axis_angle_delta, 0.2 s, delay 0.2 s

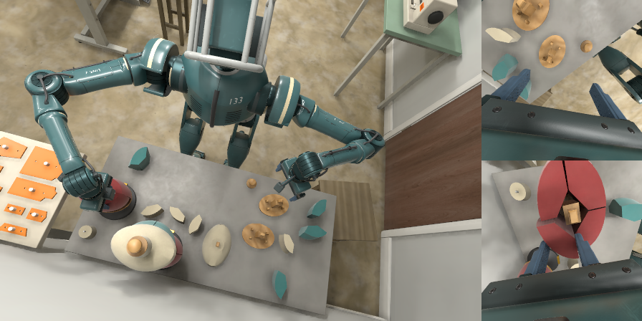R 484 -260 951, 0 -1 -100, -99 -12 0, 46. L 281 310 989, 0 0 -100, -80 -59 0, 106. Base. Camera 576 83 1835, -37 5 -93, -23 96 15

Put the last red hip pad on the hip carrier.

right position: 0.0 -0.1 -0.5; rotation: 0.98 0.16 -0.08 0.2; gripper: 3.6
left position: 0.0 0.0 0.0
base: 0.0 0.0 0.0
